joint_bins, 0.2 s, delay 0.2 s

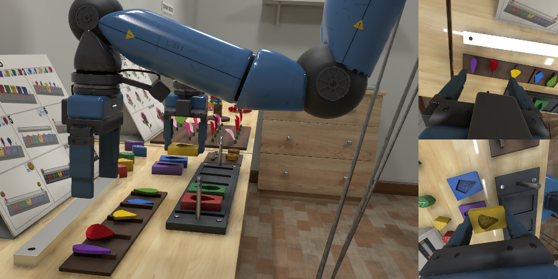R joints 2 1 103 0 -104 -91, 441 -227 788, 0 0 -100, -100 2 0, 70. L joints 0 10 98 0 -108 0, 495 215 824, 0 0 -100, 0 -100 0, 94. Torso joints 670. Camera 264 846 1016, 11 -98 -19, -99 -12 5

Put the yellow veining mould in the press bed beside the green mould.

109 120 136 128 129 147 173 128 128 128 128 128 128 255 128
